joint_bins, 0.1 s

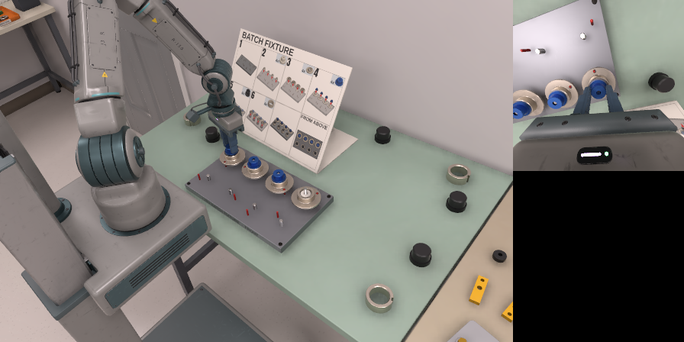R joints -50 38 -50 137 62 33 140, 394 41 79, -1 2 -100, 19 98 1, 28. Torso joints 611. Base. Camera -169 -729 850, 47 56 -68, 68 -72 -12

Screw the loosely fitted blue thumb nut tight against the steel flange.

128 128 128 128 128 128 128 95 128 128 128 128
